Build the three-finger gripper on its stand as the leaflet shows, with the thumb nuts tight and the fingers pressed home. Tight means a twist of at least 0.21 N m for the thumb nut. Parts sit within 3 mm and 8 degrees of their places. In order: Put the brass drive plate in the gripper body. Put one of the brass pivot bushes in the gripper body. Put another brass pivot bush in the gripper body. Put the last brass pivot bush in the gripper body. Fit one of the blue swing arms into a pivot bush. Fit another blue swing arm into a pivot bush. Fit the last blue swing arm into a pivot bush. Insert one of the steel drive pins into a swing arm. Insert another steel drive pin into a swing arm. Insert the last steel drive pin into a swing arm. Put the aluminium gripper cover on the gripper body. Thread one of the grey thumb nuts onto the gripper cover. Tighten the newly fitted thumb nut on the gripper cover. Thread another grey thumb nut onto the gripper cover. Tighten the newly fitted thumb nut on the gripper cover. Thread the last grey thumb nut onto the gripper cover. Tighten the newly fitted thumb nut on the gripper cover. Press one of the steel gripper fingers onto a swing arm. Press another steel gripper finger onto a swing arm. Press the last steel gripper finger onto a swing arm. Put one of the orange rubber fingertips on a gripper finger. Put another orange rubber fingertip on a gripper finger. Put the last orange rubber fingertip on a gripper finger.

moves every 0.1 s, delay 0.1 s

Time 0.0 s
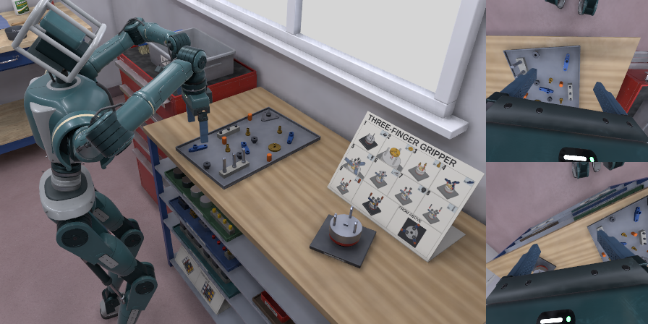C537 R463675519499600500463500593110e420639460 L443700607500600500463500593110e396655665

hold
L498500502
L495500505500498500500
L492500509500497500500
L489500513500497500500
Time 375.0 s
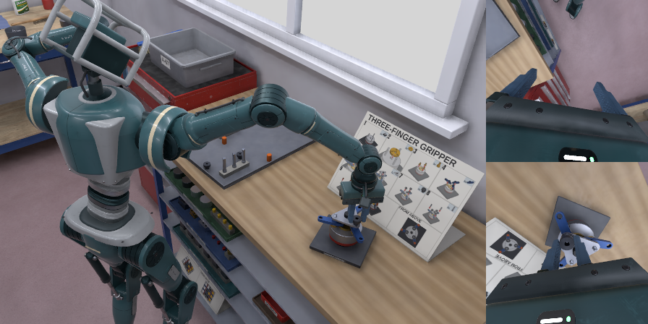C537 R576727479501600500400501496026e511634480 L375690620500600500400500505110e302655617

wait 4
R500500500500504500500
R500500500500508500500
R500500500500510500500
R500500500500510500500
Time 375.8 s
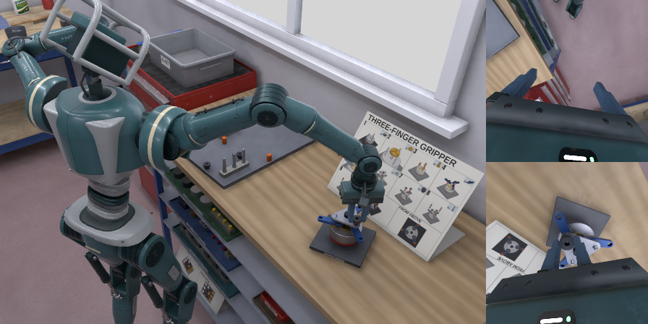C537 R576727479501600500400501501026e511634481 L375690620500600500400500505110e302655617

R500500500500508500500
R501500500500505500500
R501500500500504500500
R501500500500504499500
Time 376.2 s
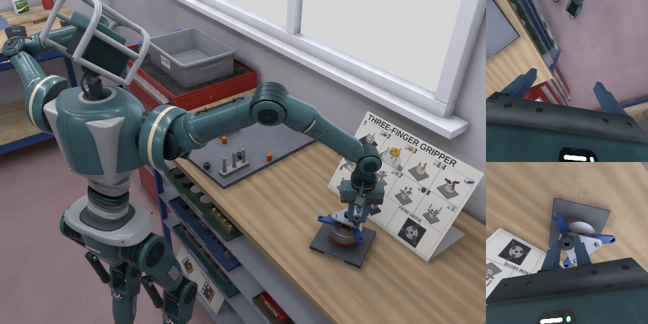C537 R576727479501600499401501511026e511634482 L375690620500600500400500505110e302655617

R501500500500504499500
R501500500500504499500
R501500500500504499500
R500500500500499500500
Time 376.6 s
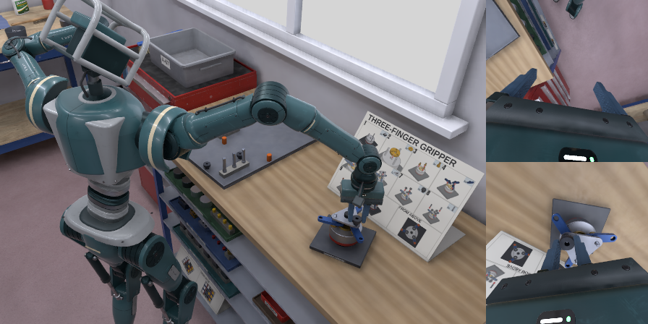C537 R576727479501600499401501515026e512633482 L375690620500600500400500505110e302655617

hold
hold
hold
hold
R500500500500500500515
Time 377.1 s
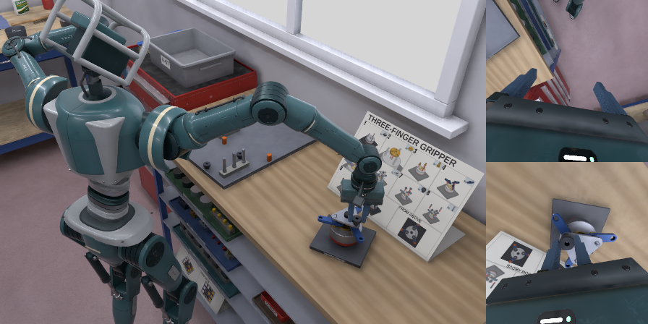C537 R576727479501600500401501515026e512633482 L375690620500600500400500505110e302655617

R500500500500500500512
hold
hold
hold
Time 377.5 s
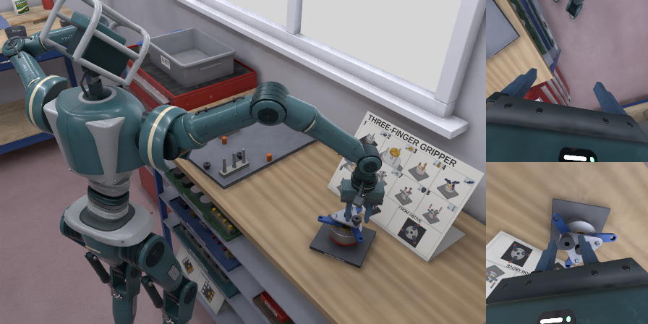C537 R576727479501600500401501515041e512634482 L375690620500600500400500505110e302655617

hold
R500500500500500500507
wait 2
R500498500
R500495500
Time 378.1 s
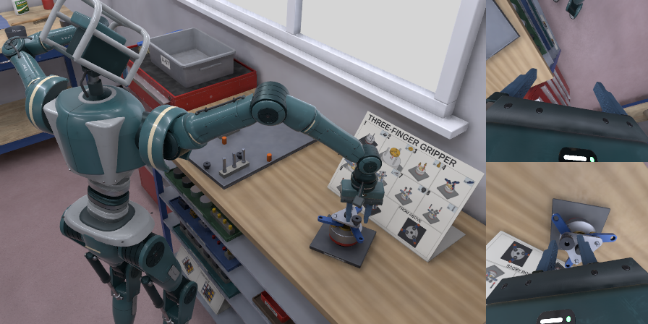C537 R576727479501600500401501515038e512634482 L375690620500600500400500505110e302655617

R500490500
R500486501
R498481503
R496478506
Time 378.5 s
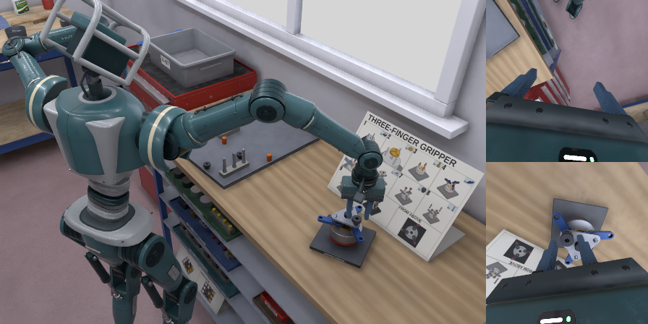C537 R576723479501600500401501515038e510631482 L375690620500600500400500505110e302655617

R492479512
R488483517500499500500
R484490521500496500500
R482498524500492500500
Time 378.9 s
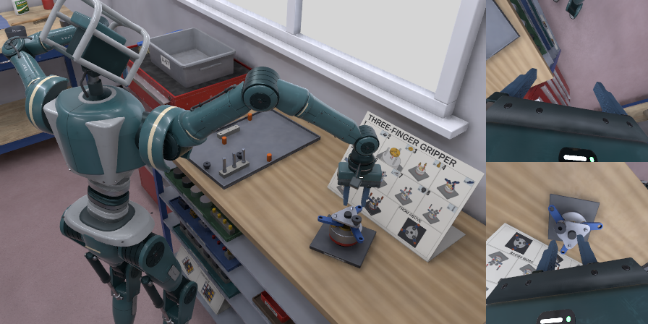C537 R573714484501600500401501514038e506624485 L375690620500600500400500505110e302655617

R482502525500487500500
R483502525500483500500
R483503524500481500500
R482503525500481501504e494495497
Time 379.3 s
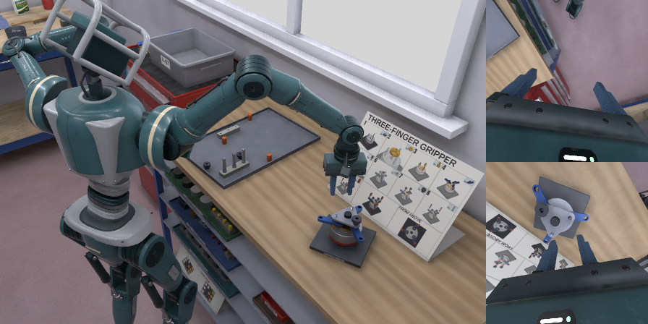C537 R565714495502600499400502496038e502619488 L375690620500600500400500505110e302655617

R482503526500482501500e495498490
R481502526500482500500e496500486
R481502525500482500500e497502484
R481502524500481500500e499505484
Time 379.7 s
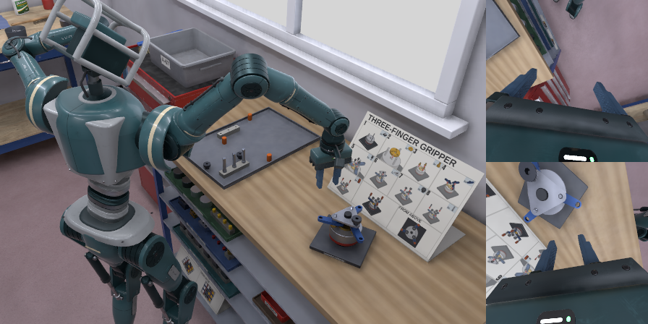C537 R557715506502600500406501467042e499617484 L375690620500600500400500505110e302655617

R481502524500481500500e501508485
R482502524500482500500
R483503525500482500500e503503499
R483503525500482500500
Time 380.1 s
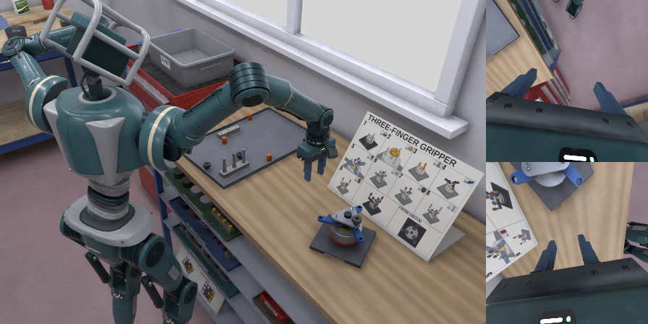C537 R549716517502600500419501442042e499619479 L375690620500600500400500505110e302655617

R482503524500482501500
R482503524500482501500
R481502524500482500500
R480502525500481500500
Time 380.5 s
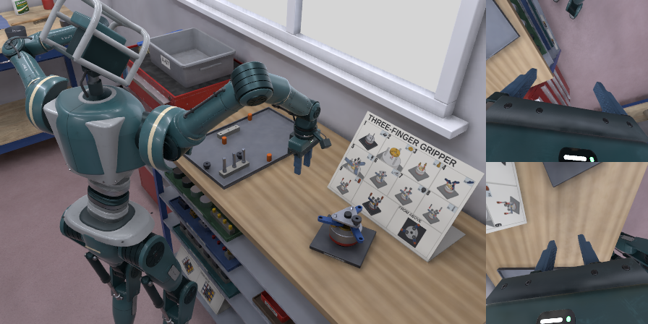C537 R541717528502600500438501421042e501620481 L375690620500600500400500505110e302655617

R481502525501481500500
R483502525501482500500
R483503526500482500500
R483504526500482500500
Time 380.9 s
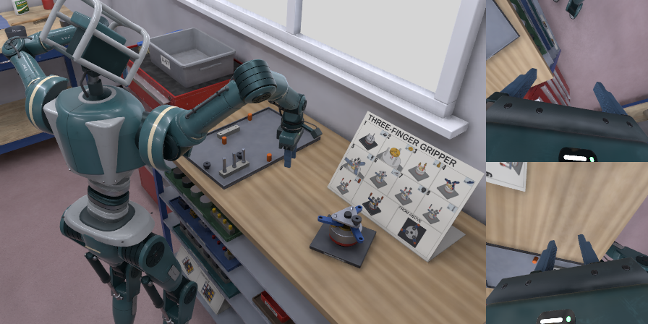C537 R533718540502600501463501407042e503620486 L375690620500600500400500505110e302655617

R483504525500482501500e512511508
R483503525500481500500e513513507
R483503524500482500500
R482503524500482500500
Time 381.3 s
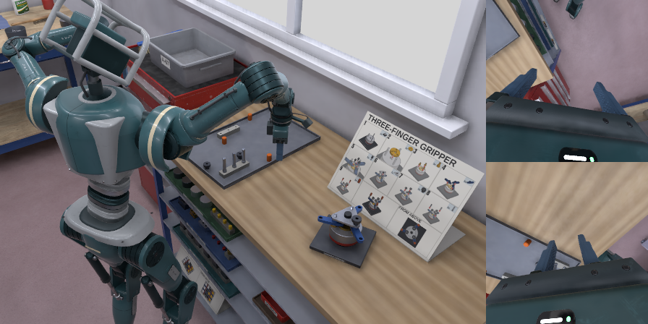C537 R525720551502600500492501400042e507624491 L375690620500600500400500505110e302655617

R481502525501482500500
R481503524501482500500
R481503524500481501500e508510518
R482503525500481501500
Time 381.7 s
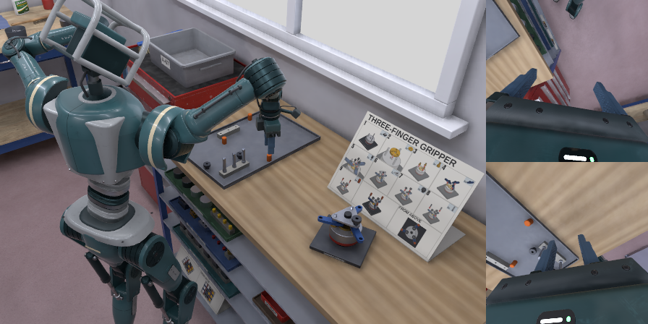C537 R517721562502600501520501402042e509625500 L375690620500600500400500505110e302655617

R483503526500482500500e505509520
R481502526500482500500e506512520
R482502525500482500500e506512520
R483502525501482500500e505512521
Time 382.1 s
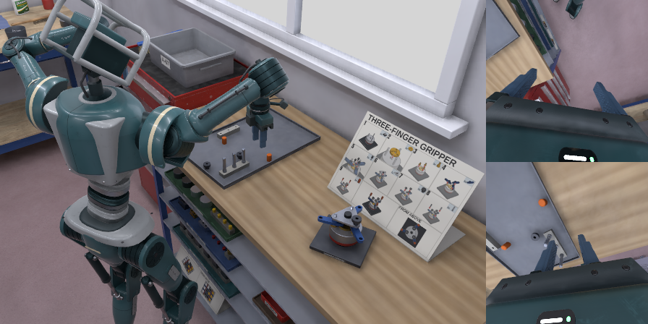C537 R509722574501600500547500412042e512630509 L375690620500600500400500505110e302655617

R483503525501482500500
R483504524500482500500
R482506524500481500500e498509525
R482509523500481501500e502516522
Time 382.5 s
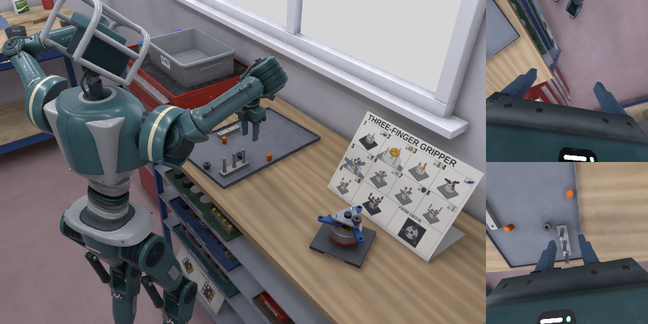C537 R501724585501600501570500428042e512633520 L375690620500600500400500505110e302655617

R485514519500482501500
R487520515501483500500
R490524511501490500500
R495527507500497500500e500515516
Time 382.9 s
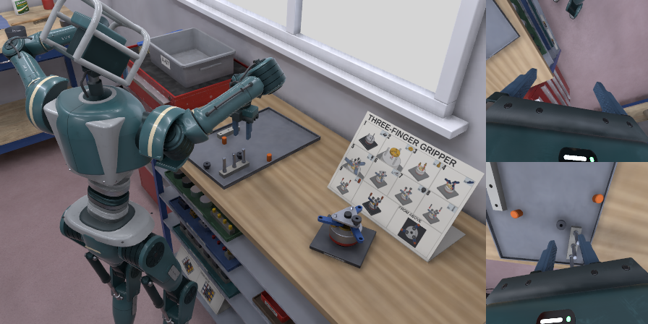C537 R495729593500600500585500448042e512639531 L375690620500600500400500505110e302655617

R499527503
R500525501
R500521500
R500517500
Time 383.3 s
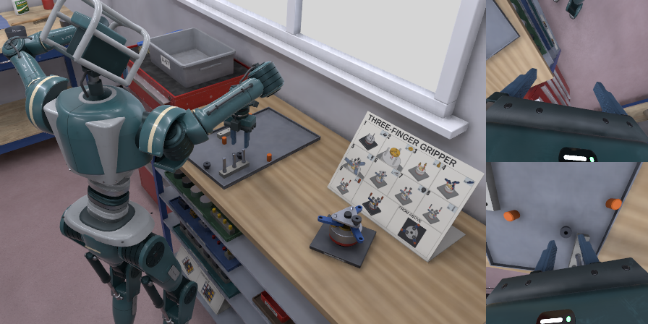C537 R493742596500600500588500453042e512645537 L375690620500600500400500505110e302655617

R500511500
R500507500
hold
hold
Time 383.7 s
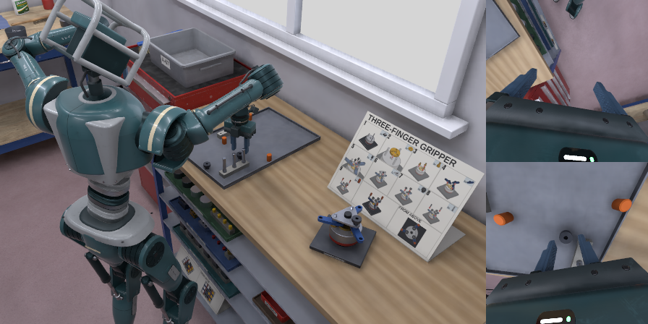C537 R493747596500600501588500453042e512648539 L375690620500600500400500505110e302655617

hold
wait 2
R500500500500499500495
R500500500500497500500
R500501501500494500500
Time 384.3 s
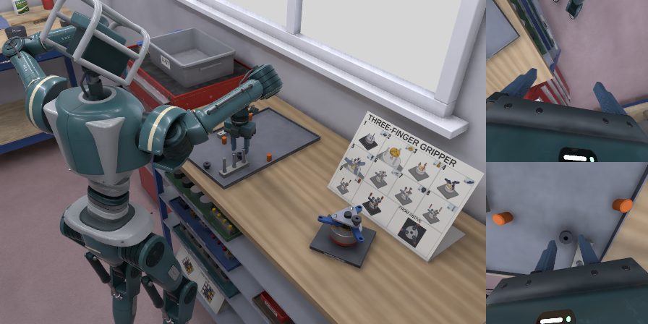C537 R493747596500600501589500454038e512648539 L375690620500600500400500505110e302655617

R500501501500492500500
R500501501500489500500
R500501501500486500500
R499501501500483500500
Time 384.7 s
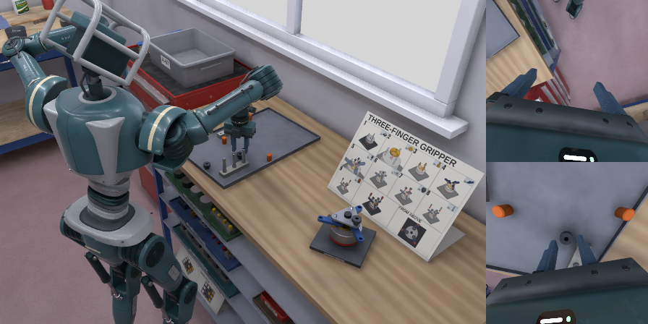C537 R493748596500600501595500468037e512648539 L375690620500600500400500505110e302655617

R499501501500482500500
R500501501500484500500
R500501500500485500500
R500501500500488500500
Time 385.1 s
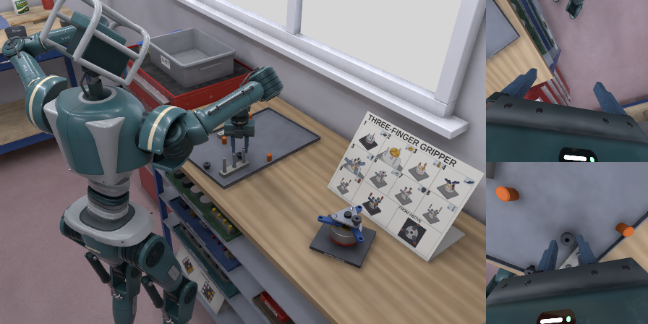C537 R493748596500600501600500490037e512650539 L375690620500600500400500505110e302655617

R500501500500491500500
R500501500500493500500
R500501500500496500500
R500500500
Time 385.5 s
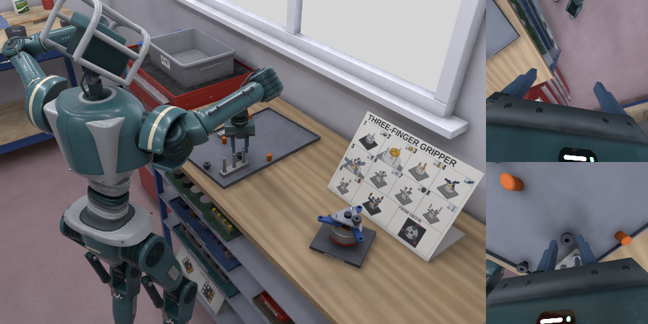C537 R493749596500600501600500506037e512650539 L375690620500600500400500505110e302655617

hold
hold
R500502500 L500502500
R500507500e499504501 L500506500e500506500
R500510500e499508501 L500510500e500511500
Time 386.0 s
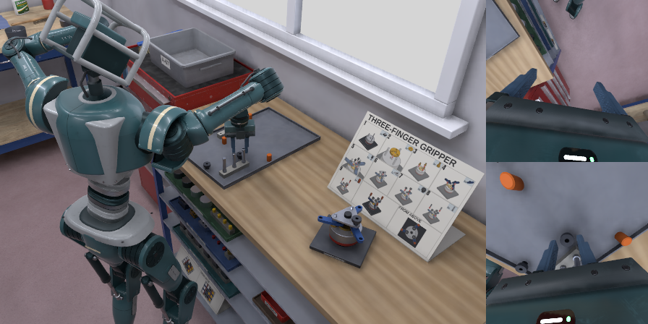C537 R493749596500600501600500507037e513650539 L375691620500600500400500505110e302655617

R500508500e499508499 L500509500e500510500
hold
hold
hold
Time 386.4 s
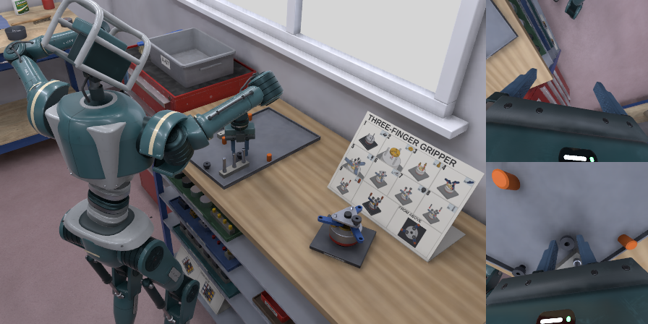C537 R493752596500600501600500507037e512653540 L375694620500600500400500505110e302659617

hold
R500501500500500500482
hold
R500500500
hold
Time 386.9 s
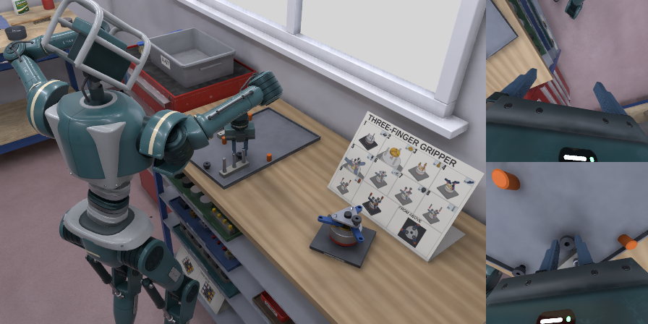C537 R493752596500600501600500507028e512653540 L375694620500600500400500505110e302659617

hold
hold
R500496500500500500490
R500492500
R499485500
